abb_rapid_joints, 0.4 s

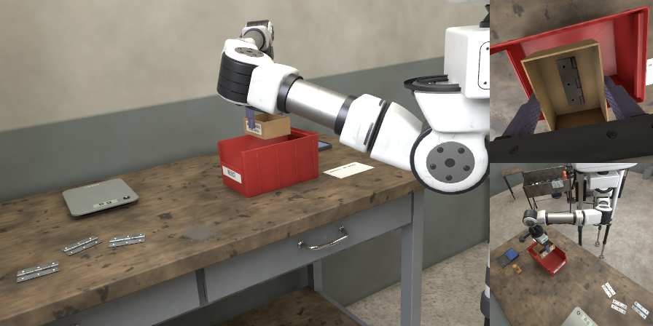R joints 8 109 86 76 72 99 -41, 628 -431 172, 0 0 -100, -71 -71 0, 78. Torso joints 629. Camera 342 683 413, 29 -91 -29, -96 -28 -9
MoveAbsJ [7.6,109.4,85.6,76.4,72.1,98.6,-41.2], vmax, fine, tool0;
g_MoveTo 78.5;
Set_torso [629.1];

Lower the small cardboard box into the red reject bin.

MoveAbsJ [6.9,107.4,87.0,78.7,73.5,96.2,-42.0], vmax, fine, tool0;
g_MoveTo 76.9;
